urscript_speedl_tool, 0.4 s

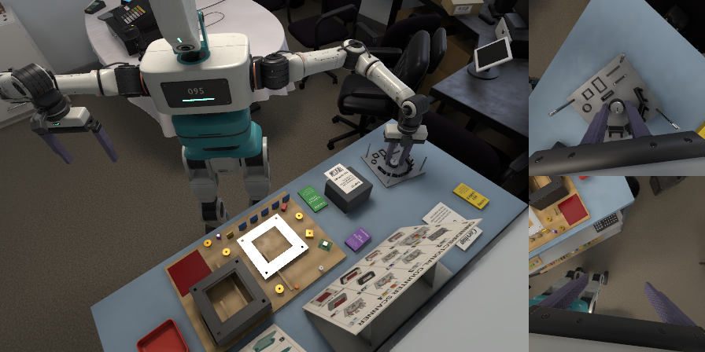R -553 624 599, 0 100 0, -100 0 1, 128. L 427 902 767, 0 100 0, 99 0 -15, 38. Base. Camera 930, -6 78 62, 100 7 0

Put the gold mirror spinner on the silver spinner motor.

speedl(in_tool([0.000, 0.000, 0.000, 0.00, 0.00, 0.00]), a=5) # right
rq_move(0) # right
speedl(in_tool([-0.045, -0.041, -0.156, 0.00, 0.00, -0.59]), a=5) # left
rq_move(179) # left
set_base([0.000, 0.000, 0.000])
